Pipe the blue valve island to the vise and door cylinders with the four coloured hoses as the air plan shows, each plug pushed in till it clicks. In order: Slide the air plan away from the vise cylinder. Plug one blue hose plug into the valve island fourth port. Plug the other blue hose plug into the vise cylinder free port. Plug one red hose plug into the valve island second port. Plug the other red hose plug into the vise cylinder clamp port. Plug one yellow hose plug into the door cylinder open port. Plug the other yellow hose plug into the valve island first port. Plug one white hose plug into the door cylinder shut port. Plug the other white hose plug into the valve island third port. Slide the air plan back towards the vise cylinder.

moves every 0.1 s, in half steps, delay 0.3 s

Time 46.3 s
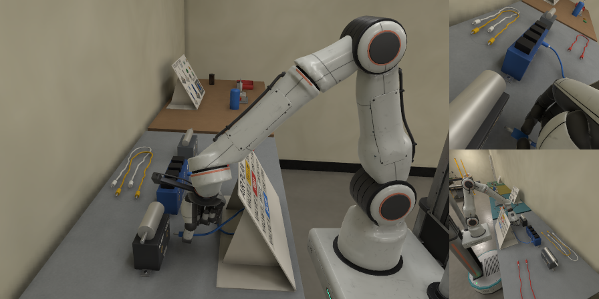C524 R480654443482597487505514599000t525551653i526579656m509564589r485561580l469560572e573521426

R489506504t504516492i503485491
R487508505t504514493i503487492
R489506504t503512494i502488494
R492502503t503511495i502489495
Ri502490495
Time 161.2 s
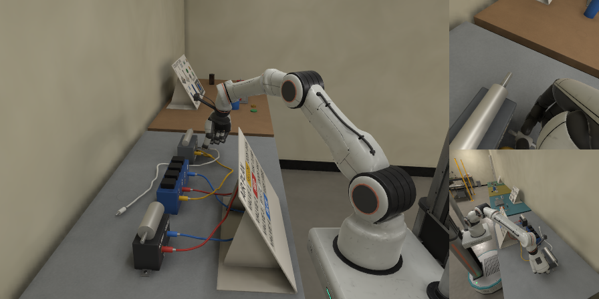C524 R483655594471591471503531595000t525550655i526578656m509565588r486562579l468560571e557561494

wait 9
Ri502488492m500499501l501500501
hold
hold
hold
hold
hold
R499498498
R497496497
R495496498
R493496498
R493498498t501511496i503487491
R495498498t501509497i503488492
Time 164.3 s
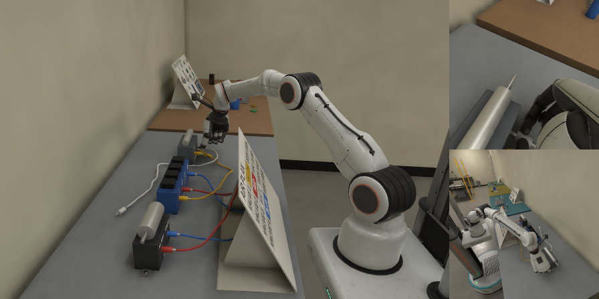C524 R480655594471591471503531595000t525550655i527578656m509564589r486562579l469560572e556562495

R479496495
R481496494t504523489
R483494495
R485498495
R487502494
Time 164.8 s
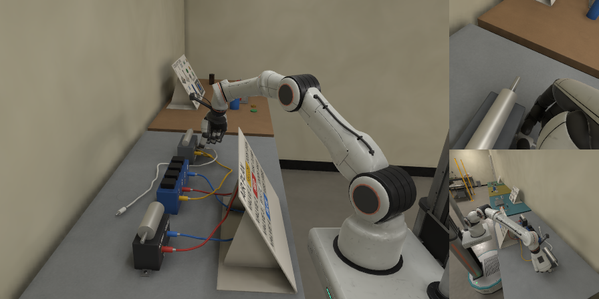C524 R478654594471591471503531595000t524551654i526578656m509564589r486562579l469560572e555563495

hold
R487498494
hold
R487498494500500500500
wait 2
R483502494
R481504494
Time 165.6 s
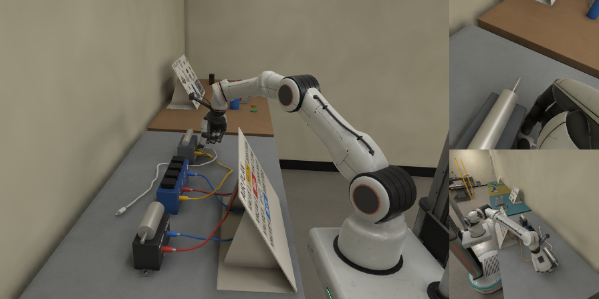C524 R478654594470591471504531595000t524551654i527578656m509564589r486562579l469560572e555564495

R480498492t504524487i504478486
R480494492
R481496494
R483500494
hold
hold
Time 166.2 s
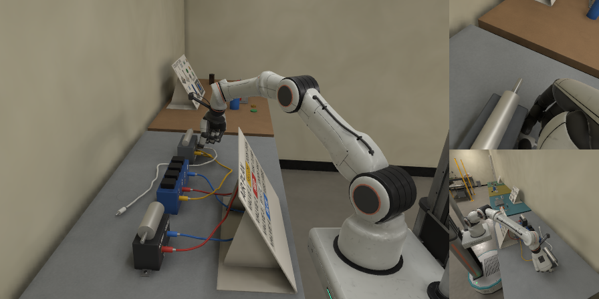C524 R477654594470591471504531595000t521551654i527579657m509564589r486562579l469560572e554565495

R481500488
R477500485
R478500491
R482500496
R481500494
R482500492
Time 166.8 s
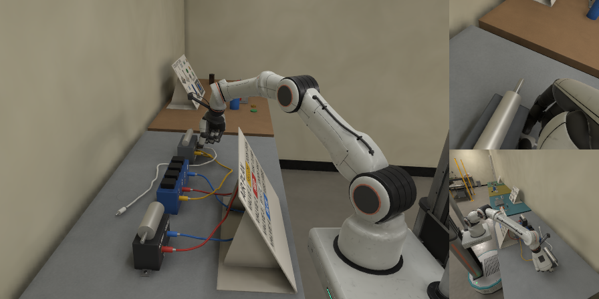C524 R476654594470591472504531595000t521552654i527579657m509564589r486562579l469560572e554564495

R481500490
hold
hold
R494498496
R506498500
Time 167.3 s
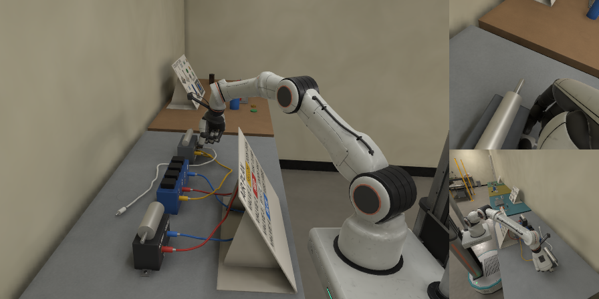C524 R476654594470591472504531595000t521552654i527579657m509564589r486562579l469560572e554565495

R508496499
Rt504518491i503482489
Rt501506497i501493497
R501498497t499499500i500501500
Rt499499500
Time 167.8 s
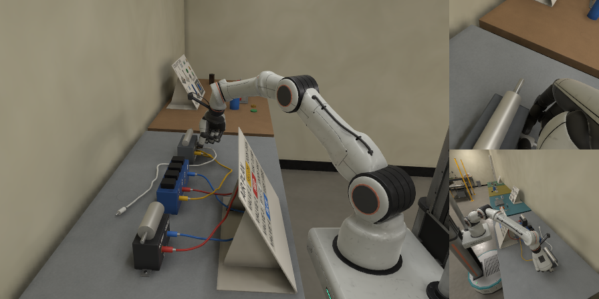C524 R477654594470591471504531595000t522551654i527579657m509564589r486562579l469560572e554564495

Rt500498500i500502500
Rt500498500i500502500
Rt500494500i499507499m500499503r500499502l500499502
Rt501489502i498511499m500499508
Rt501490501m500497510r500498506l501497507
Rt502497500i499504500m500498510r500497510l502496506
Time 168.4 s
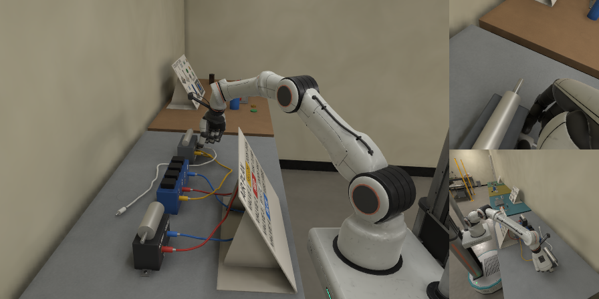C524 R477654594471591471504531595004t522548654i527582657m509564589r486562579l468560572e554564495

R501492497t501502499m499500508l501498507
R503470497m499501506r500501505l501500505
R505444490501498497500r500500503l500501504
R513426472504494494500l501500503
R517426449505488492500
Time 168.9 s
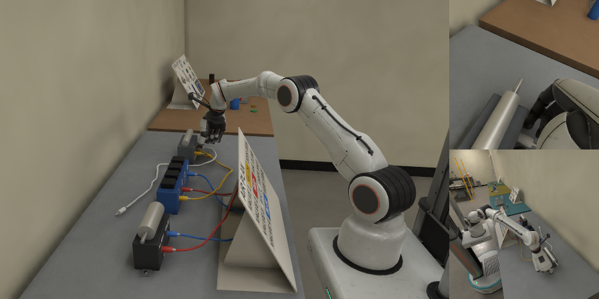C524 R477653594471591471504531595015t524540655i525591656m509561603r486558590l469555581e555563494

R511426430509482488500r500499502
R497432416510478488500
R477444408511474490500
R466458406509474490500
R454472404509472490500
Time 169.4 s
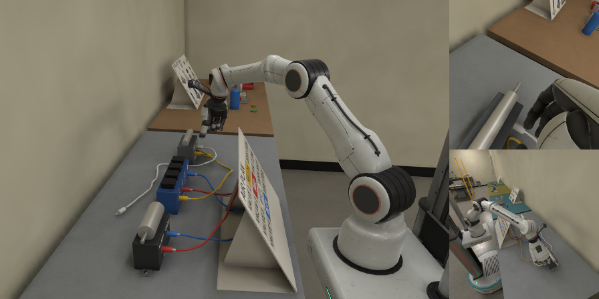C524 R480635582479594474496525597014t524541654i525592656m509561605r486558593l470555585e559545481

R448484404510470492500
R443496404508472493500
R442504406509472495500
R443508408509472495500
R445510407508472497500
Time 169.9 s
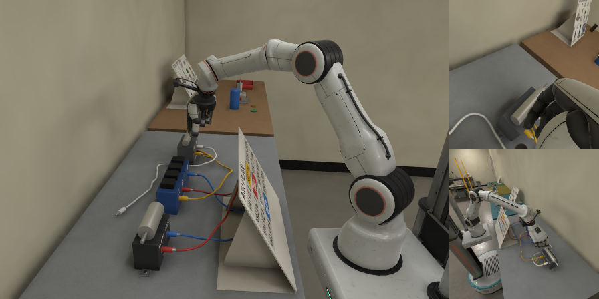C524 R469627557493598482473516595014t524541654i525592656m509561605r486557594l470555585e558535466

R444512405508472497500
R446514405508472497500
R447512407510472498500
R448514404510472498500
R450516403508472499500
